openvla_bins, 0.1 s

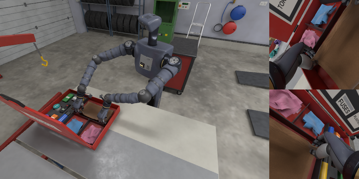R -493 194 1167, -3 65 76, -45 67 -59, 9, tips 16 35 124, 21 60 125, 4 58 125, -13 57 121, -28 59 109. L -264 263 1095, 14 74 66, 70 -55 46, 10, tips 15 -35 124, 21 -60 125, 4 -59 125, -12 -57 121, -28 -61 110. Base. Camera 982, 1 -74 -67

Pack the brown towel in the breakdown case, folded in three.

127 128 125 128 128 128 59 127 126 128 128 128 128 128 130 128 128 131 128 128 130 128 126 127 125 128 128 128 55 128 130 128 128 126 128 128 126 128 128 126 128 128 125 128 128 128 128
